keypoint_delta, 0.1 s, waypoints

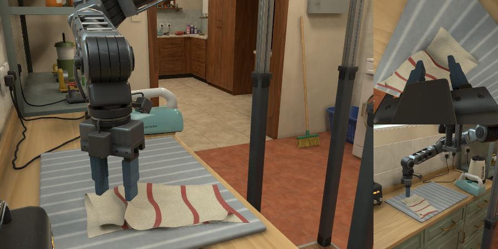R -124 289 538, 0 100 0, -94 0 35, 48. Camera 370, 0 30 95, 100 0 0

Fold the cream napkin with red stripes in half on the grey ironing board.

R504502502499499512502499489
